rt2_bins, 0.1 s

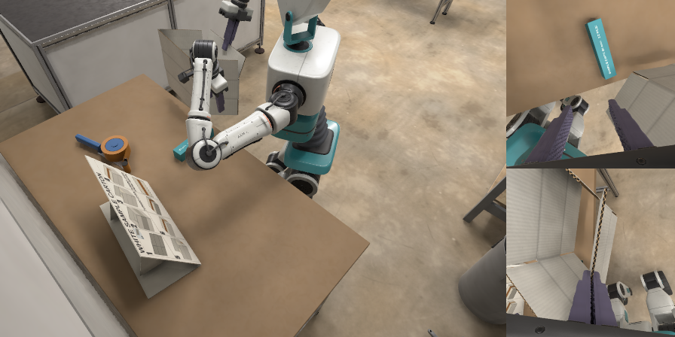R 375 -90 1112, 21 32 -92, -52 -76 -38, 2. L 308 200 1072, 6 -28 -96, 84 -51 20, 60. Base. Camera -93 1051 1853, 18 -60 -78, -95 -31 3

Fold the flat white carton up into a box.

0 128 128 128 128 128 128 255 128 128 128 128 128 128 135 127 128 129
